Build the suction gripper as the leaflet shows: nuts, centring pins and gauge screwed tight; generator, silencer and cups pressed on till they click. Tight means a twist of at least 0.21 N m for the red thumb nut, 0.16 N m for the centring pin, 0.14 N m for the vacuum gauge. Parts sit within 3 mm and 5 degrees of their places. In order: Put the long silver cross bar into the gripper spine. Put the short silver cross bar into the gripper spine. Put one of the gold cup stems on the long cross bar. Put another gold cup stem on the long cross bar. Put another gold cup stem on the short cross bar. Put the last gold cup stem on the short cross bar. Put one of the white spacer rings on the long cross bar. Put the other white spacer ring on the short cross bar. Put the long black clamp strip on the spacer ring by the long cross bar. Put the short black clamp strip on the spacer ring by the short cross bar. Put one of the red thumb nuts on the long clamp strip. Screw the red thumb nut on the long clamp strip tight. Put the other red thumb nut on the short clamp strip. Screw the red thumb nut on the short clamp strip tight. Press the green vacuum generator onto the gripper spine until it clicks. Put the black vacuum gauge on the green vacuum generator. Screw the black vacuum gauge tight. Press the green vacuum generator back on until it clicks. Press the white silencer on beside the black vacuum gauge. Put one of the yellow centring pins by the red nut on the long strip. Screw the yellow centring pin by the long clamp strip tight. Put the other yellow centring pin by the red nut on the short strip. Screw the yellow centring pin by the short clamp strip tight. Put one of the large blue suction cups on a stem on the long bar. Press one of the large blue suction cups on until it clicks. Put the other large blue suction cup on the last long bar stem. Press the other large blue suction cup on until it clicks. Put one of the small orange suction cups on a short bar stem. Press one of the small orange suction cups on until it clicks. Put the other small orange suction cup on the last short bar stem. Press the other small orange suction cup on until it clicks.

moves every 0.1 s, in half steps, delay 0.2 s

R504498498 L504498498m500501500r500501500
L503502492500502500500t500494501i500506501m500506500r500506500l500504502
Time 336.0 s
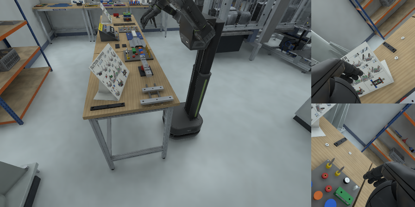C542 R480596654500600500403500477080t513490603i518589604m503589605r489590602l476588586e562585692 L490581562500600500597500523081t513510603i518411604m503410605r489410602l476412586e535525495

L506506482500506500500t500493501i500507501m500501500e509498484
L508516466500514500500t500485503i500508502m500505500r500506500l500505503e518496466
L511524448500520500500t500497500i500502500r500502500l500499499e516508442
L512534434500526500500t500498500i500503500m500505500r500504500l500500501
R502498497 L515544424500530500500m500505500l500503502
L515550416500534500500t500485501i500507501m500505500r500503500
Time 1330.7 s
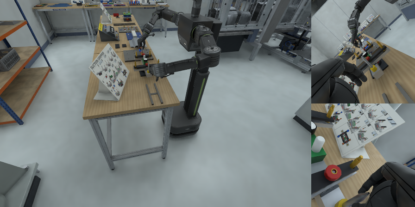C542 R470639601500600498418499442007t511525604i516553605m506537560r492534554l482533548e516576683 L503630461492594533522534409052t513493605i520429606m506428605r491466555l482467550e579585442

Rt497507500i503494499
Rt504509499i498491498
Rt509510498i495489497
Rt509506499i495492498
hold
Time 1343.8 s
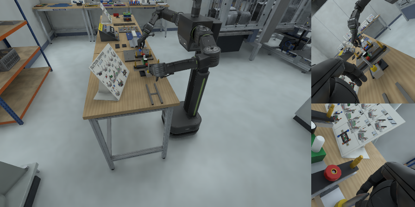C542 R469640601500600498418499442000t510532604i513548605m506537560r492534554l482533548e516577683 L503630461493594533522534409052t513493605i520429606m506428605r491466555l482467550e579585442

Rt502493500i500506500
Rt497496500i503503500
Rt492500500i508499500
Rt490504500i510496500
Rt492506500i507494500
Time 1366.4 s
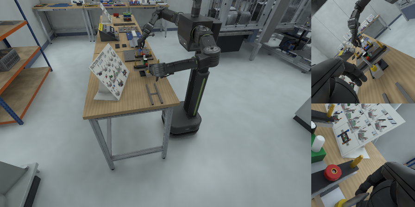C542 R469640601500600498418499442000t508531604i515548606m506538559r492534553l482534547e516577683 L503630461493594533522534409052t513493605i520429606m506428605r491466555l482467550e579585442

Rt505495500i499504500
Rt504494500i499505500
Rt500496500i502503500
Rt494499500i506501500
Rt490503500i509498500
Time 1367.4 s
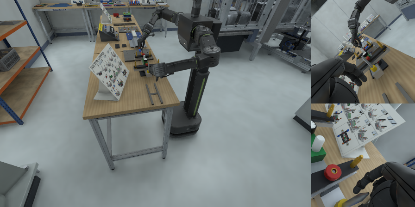C542 R469640601500600498418499442000t502530604i523547606m506538559r492534553l482534547e516577683 L503630461493594533522534409052t513493605i520429606m506428605r491466555l482467550e579585442

Rt508505500i496493498
Rt508505499
Ri497493497
Rt509506498
Rt509506497i497492496
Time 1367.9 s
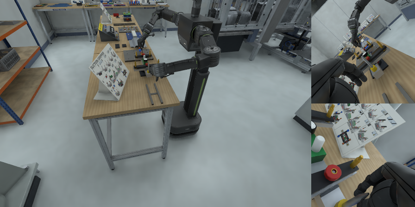C542 R469640600500600498418499442000t506533605i519547606m506538559r492534553l482534547e516577683 L503630461493594533522534409052t513493605i520429606m506428605r491466555l482467550e579585442

Rt509507497
hold
hold
Rt508509497
Rt505496500i498503500
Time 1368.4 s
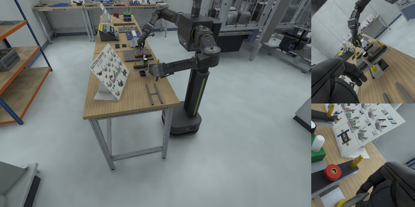C542 R469640601500600498418499442000t508531604i515548606m506538559r492534553l482534547e516577683 L502630461493594533522534409052t513493605i520429606m506428605r491466555l482467550e579585442

Rt505493500i498505500
Rt503494501i499505500
Rt497497500i504502500
Rt491501500i508499500
Rt490505500i510496500
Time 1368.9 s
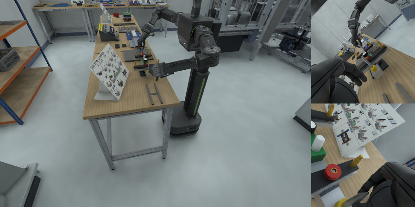C542 R470640601500600498418499442007t513525604i513552606m506538559r492534553l482534547e516577683 L503630461492594533522534409052t513493605i520429606m506428605r491466555l482467550e579585442

Rt493506500i507494500
Rt499507500i501493499
Rt506509499i496490498
Rt508510499i494489497
Rt509505500i496493498
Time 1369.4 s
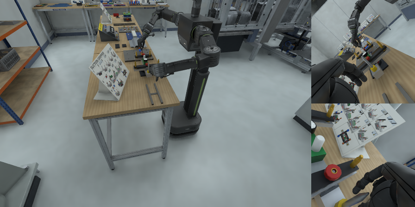C542 R469640601500600498418499442000t503531604i523546606m506538559r492534553l482534547e516577683 L503630461493594533522534409052t513493605i520429606m506428605r491466555l482467550e579585442

Rt508505499
Ri497493497
Rt508505498
Rt508505498i497493497
Ri497492496
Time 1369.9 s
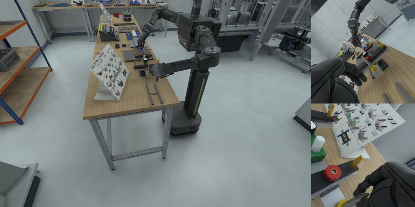C542 R469640600500600498418499442000t507534604i519546606m506538559r492534553l482534547e516577683 L503630461493594533522534409052t513493605i520429606m506428605r491466555l482467550e579585442

Rt508507497
hold
Ri499491497
Rt504496500i498502500
Rt504493500i498505500
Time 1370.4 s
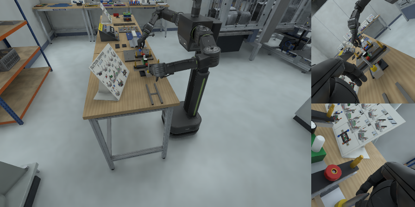C542 R469640601500600498418499442000t509532604i515548606m506538559r492534553l482534547e516577683 L503630461493594533522534409052t513493605i520429606m506428605r491466555l482467550e579585442

Rt503493501i499505500
Rt498496501i502503500
Rt493500500i507500500
Rt490504500i510497500
Rt491505500i509495500
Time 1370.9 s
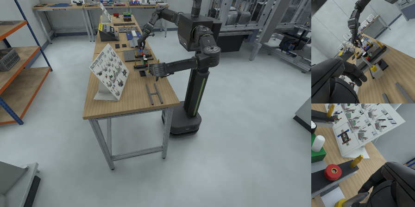C542 R470640601500600498418499442008t512525605i514553606m506538559r492534553l482534547e516577683 L503630461492594533522534409052t513493605i520429606m506428605r491466555l482467550e579585442

R502500501t496507500i503494500
Rt503509499i497491498
Rt508511498i494489497
Rt510506499i496492497
Ri497493498
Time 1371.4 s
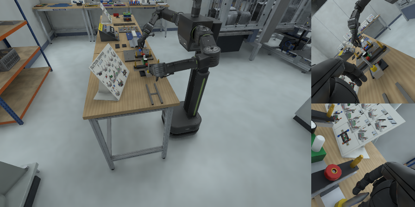C542 R469640601500600498418499442000t504533604i522546606m506538559r492534553l482534547e516577683 L503630461493594533522534409052t513493605i520429606m506428605r491466555l482467550e579585442

hold
Rt508505499i497493497
Rt509506498
Ri496492496
Rt509507497
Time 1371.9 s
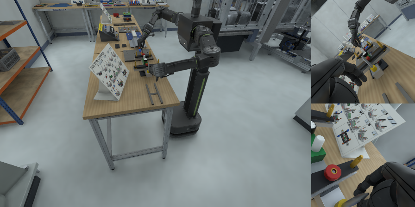C542 R469640601500600498418499442000t506533604i519546606m506538559r492534553l482534547e516577683 L503630461493594533522534409052t513493605i520429606m506428605r491466555l482467550e579585442

hold
Rt509509497
Rt505498500i498501500
Rt505495500i499504500
Rt504493500i499505500
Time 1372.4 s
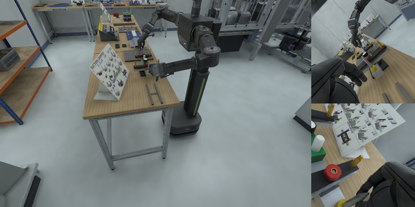C542 R469640601500600498418499442000t509531604i514548606m506538559r492534553l482534547e516577683 L502630461493594533522534409052t513493605i520429606m506428605r491466555l482467550e579585442

Rt501495500i501504500
Rt495498500i505501500
Rt491502500i508498500
Rt490505500i509495500
Rt494507501i505494500
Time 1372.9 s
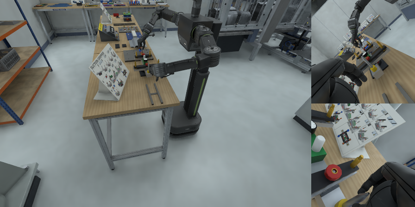C542 R470640600500600498418499442008t510524604i516552606m506538559r492534553l482534547e516577683 L503630461492594533522534409052t513493605i520429606m506428605r491466555l482467550e579585442

Rt501508500i500493499
Rt507510499i496490498
Rt509510498i495490497
Rt508505499i496493498
hold
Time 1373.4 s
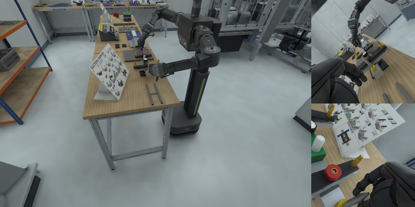C542 R469640600500600498418499442000t506534604i521545606m506538559r492534553l482534547e516577683 L503630461493594533522534409052t513493605i520429606m506428605r491466555l482467550e579585442

Rt508504499i497493497
Rt508505498
Ri497492497
Rt508506497i497492496
Rt508507497
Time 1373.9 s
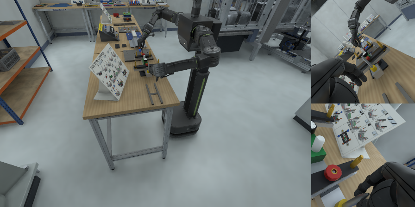C542 R469640600500600498418499442000t507533604i518546606m506538559r492534553l482534547e516577683 L503630461493594533522534409052t513493605i520429606m506428605r491466555l482467550e579585442

Rt508508497
Ri500491497
Rt504496501i498502500
Rt504493501i498505500
Rt503493501i499505500
